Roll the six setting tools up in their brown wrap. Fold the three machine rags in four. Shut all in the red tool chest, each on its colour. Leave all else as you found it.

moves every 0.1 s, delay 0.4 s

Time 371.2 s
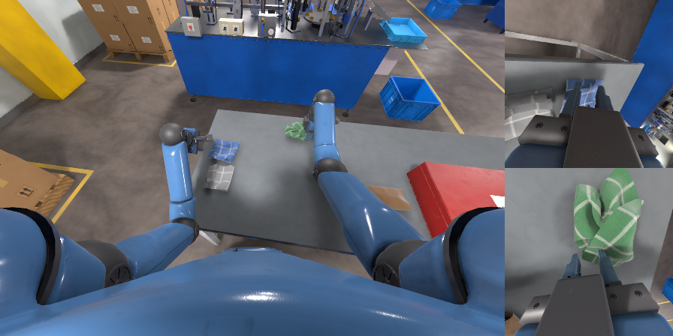C558 R573664402501600509512491599036e563616318 L441650374507585552510447584030e444645278 E500558

hold
hold
hold
R500501500
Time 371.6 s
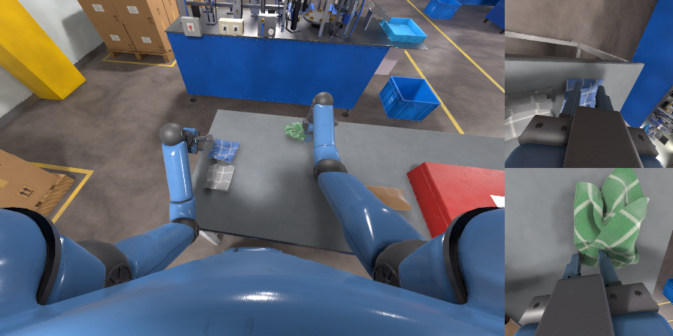C558 R573667402501600509512491599036e563616318 L441650374507585552510447584030e444645278 E500558

R500503500
R500503500
R500503500
R500504500
R500504500
R500503500
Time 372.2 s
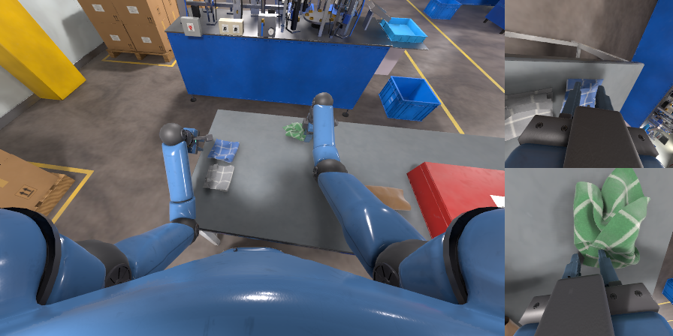C558 R573667402501600509512491599036e563616318 L441650374507585552510447584030e444645278 E500558

R500503500
R500503500
hold
R500504500
